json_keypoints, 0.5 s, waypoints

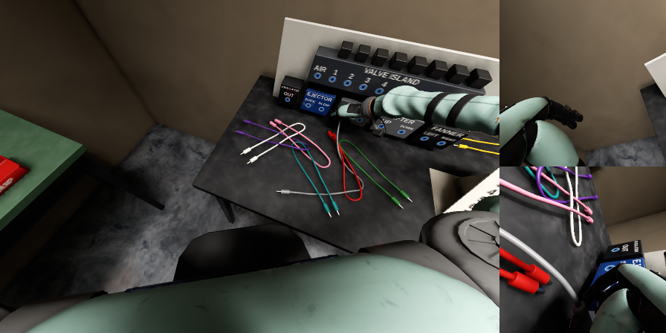R 529 -430 45, 36 -22 -91, 52 85 0, 3, tips 15 27 90, 16 48 91, 6 38 53. L 466 27 568, 0 0 -100, -100 0 0, 81, tips 13 10 103, 18 -89 104, 3 -90 105. Base. Head -8 56. Camera 111 -12 529, 47 -8 -88, -14 -99 1
{"right": {"points": [485.8, -402.7, 154.0, 522.6, -439.3, 45.2, 534.6, -419.7, 45.1], "thumb": [15.0, 27.0, 89.8], "index": [15.5, 47.7, 91.5], "middle": [5.7, 37.6, 52.9]}, "left": {"points": [466.2, 27.1, 687.6, 416.0, 27.2, 567.6, 516.6, 27.2, 567.7], "thumb": [12.7, 10.3, 103.3], "index": [17.8, -89.0, 104.3], "middle": [3.4, -89.5, 105.3]}, "base": [0.0, 0.0, 0.000], "head": [-0.140, 0.977]}

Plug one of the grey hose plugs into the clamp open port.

{"right": {"points": [492.9, -406.3, 154.7, 529.0, -440.8, 45.1, 539.6, -423.8, 45.1], "thumb": [15.4, 35.9, 86.2], "index": [17.1, 37.9, 86.0], "middle": [5.7, 37.6, 52.8]}, "left": {"points": [467.1, 26.8, 687.4, 416.5, 26.9, 567.5, 517.1, 27.0, 567.3]}, "base": [0.3, -0.2, 0.001]}
